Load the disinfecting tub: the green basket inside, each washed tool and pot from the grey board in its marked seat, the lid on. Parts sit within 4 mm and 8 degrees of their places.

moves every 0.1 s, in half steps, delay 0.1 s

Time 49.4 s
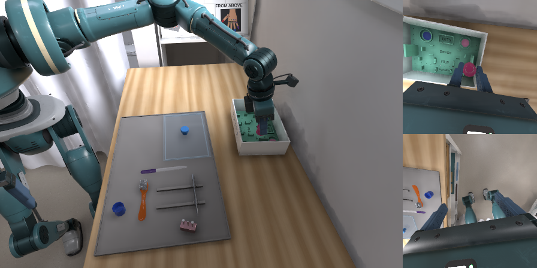C545 R406598294500600499412500452110e336559272 L554619373526596502493504400028e478545414

L556496515
L535498508500498498500
L516500502
L506500499
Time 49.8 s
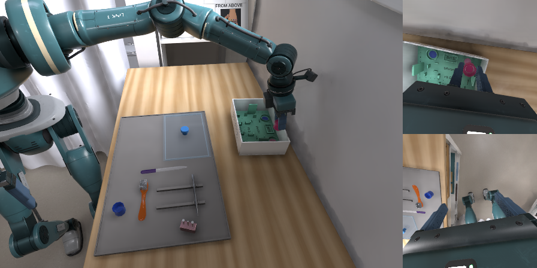C545 R406598294500600499412500452110e336559272 L566618377527596503497504400028e481547401

L502500500
hold
hold
hold
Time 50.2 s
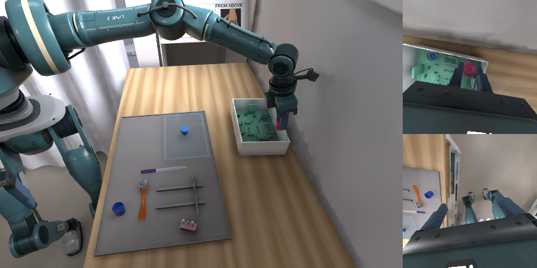C545 R406598294500600499412500452110e336560272 L567618377527596503497504400028e481548400

hold
R500502500
R500508500e500504500 L500498500e500504500
R500516500e500512500 Le498510504
R500522500e500522500 Le500514502
R500528500e500528500 Le498518502
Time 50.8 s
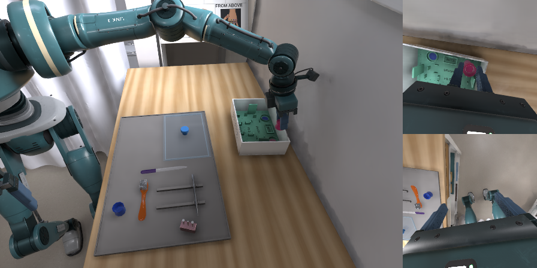C545 R406601294500600499412500452110e336561272 L567618377527596503497504400028e481549400

R500534500e500534500 Le498522502
R500538500e500538500 L500498498e498526502
R500538500e500540500 Le498526500
R500542500e500542500 Le498526500
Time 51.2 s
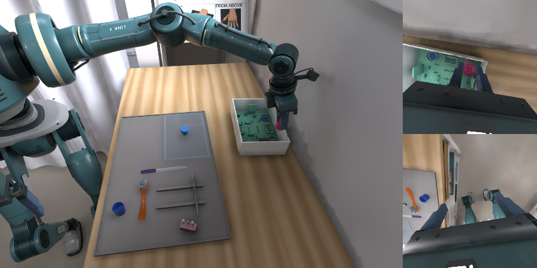C545 R406608294500600499412500452110e336567272 L567618377527596503497504400028e480553401

R500538500e500540500 Le498526498
R500536500e500538500 L500500502e498524498
R500532500e500534500 Le498522498
R500526500e500526500 L500502500e500518496
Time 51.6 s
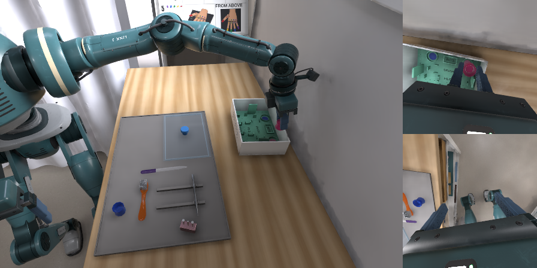C545 R406616294500600499412500452110e336576272 L567618377527596503497504400028e480559401

R500520500e500520500 Le502514496
R500512500
hold
hold
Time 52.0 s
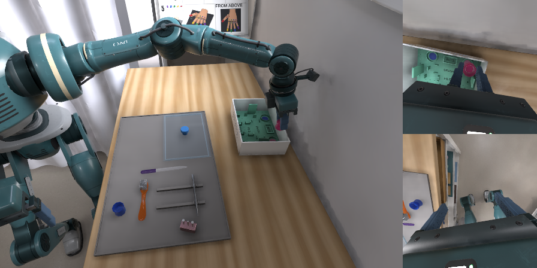C545 R406619294500600499412500452110e336580272 L567618377527596503497504400028e480561400

R500502500
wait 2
L498510500
L496522502
L494542503500498500500
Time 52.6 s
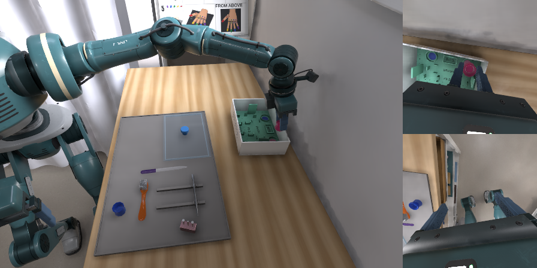C545 R406620294500600499412500452110e336580272 L567620377527596503497504400028e480561400

L494556503
L496556502
L500544502
L500530500
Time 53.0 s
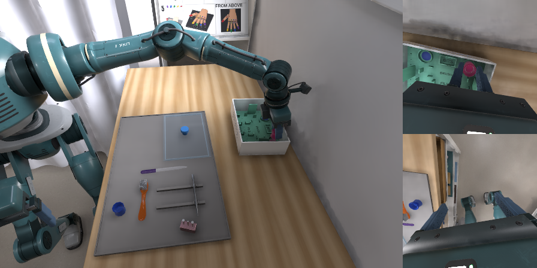C545 R406620294500600499412500452110e336580272 L566630377527596503498504400028e480564403

L500522500
L500518500
L500514502
L500508500
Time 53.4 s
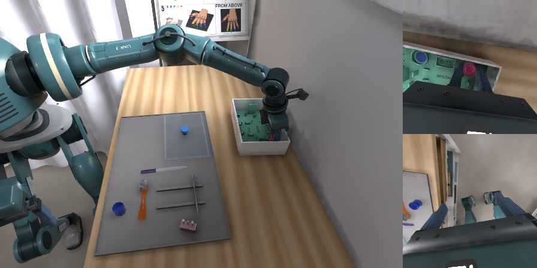C545 R406620294500600499412500452110e336580272 L566635377527596503498504400028e480566402

hold
hold
L500504500500500502515
L500502500500500502508
L500500500500500500500
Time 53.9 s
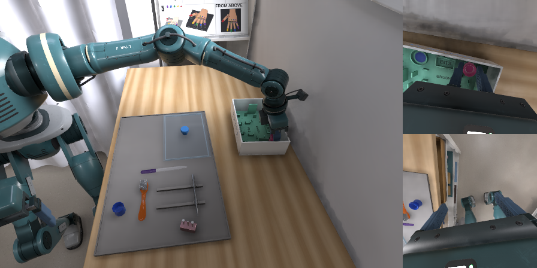C545 R406620294500600499412500452110e336580272 L566635377527596503498504400033e481567402

hold
L500496502
L502486502
L500464500
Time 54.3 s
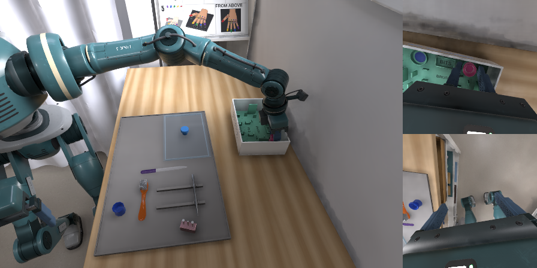C545 R406620294500600499412500452110e336580272 L566635377527596503498504400036e481567402

L498442498
L479436492500500502487
L446448482500498504500e487486560
L414468472499498506500
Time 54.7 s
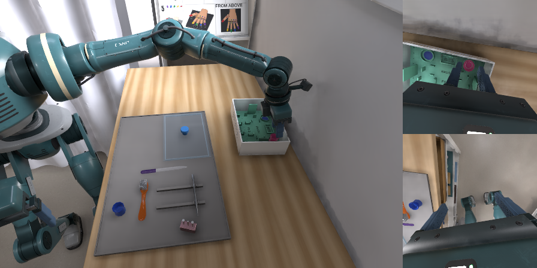C545 R406620294500600499412500452110e336580272 L564625377527596503498504400036e480563404

L399486464499496508500
L389498463499496510500
L387504467499496510500
L386506469499496510500
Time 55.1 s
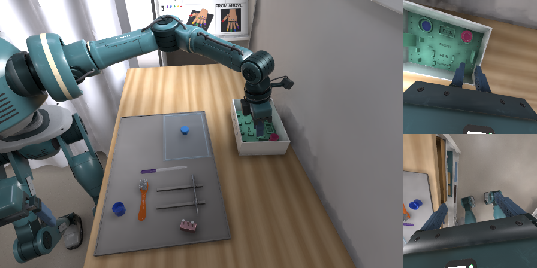C545 R406620294500600499412500452110e336580272 L545621370522597503500503400023e477567420

L385506467499496510500
L385504463499496510500
L383504464499496512500
L385504465501496512500
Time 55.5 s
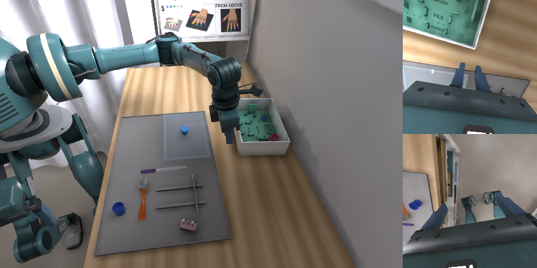C545 R406620294500600499412500452110e336580272 L521621363517599502503502400023e475582426

L387504467501496512500
L389504467499496512500
L390506469499496512500
L396508472499496510500
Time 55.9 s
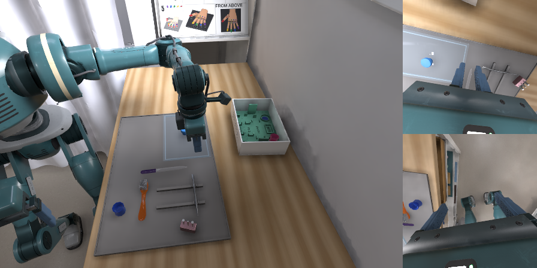C545 R406620294500600499412500452110e336580272 L495622355509600503506502400023e475580425

L408510475501498510500
L429512480499498510500
L454512485e501468488
L475510491
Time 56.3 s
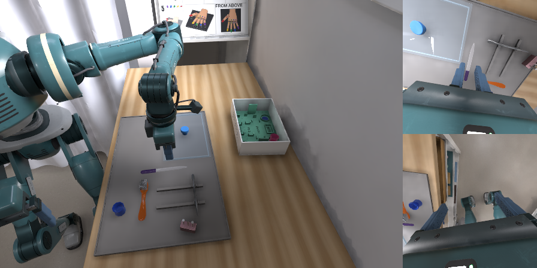C545 R406620294500600499412500452110e336580272 L478624350504600503507502400023e476570424

L487504495
hold
hold
hold
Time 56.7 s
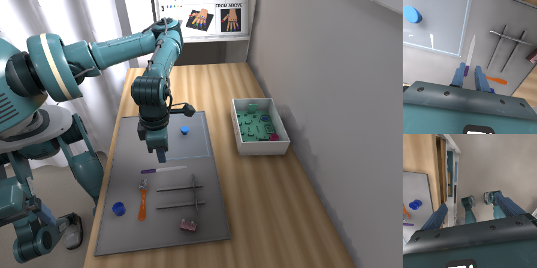C545 R406620294500600499412500452110e336580272 L476625349503600502507502400023e476569423

hold
L500512500
L498526500
L496548500500498500500
L496562502
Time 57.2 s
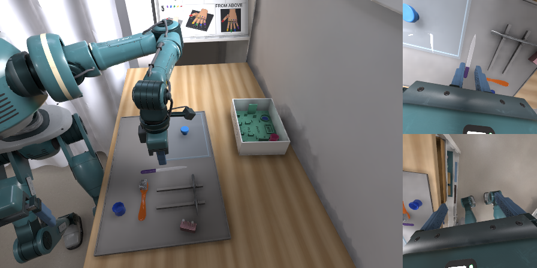C545 R406620294500600499412500452110e336580272 L476630349503600502508502400023e476571423

L498558502
L500544502500500500500
L500530500
L500520498
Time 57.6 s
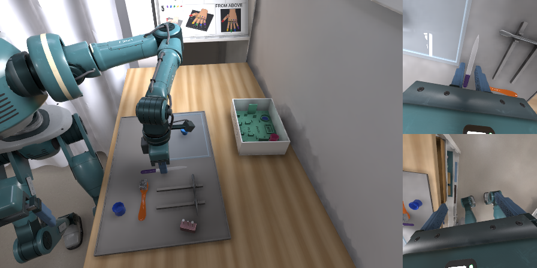C545 R406620294500600499412500452110e336580272 L476639350503600503508502400023e476572423

L500510498
hold
hold
L500502500500500500477
hold
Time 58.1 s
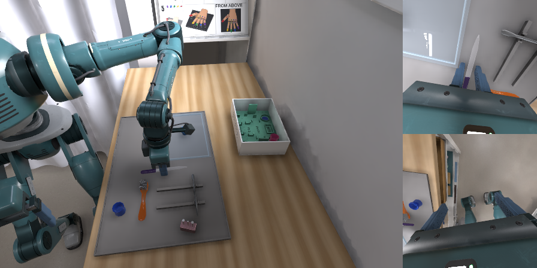C545 R406620294500600499412500452110e336580272 L476641350503600503508502400022e476571422

hold
hold
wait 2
L500496500
L500488500
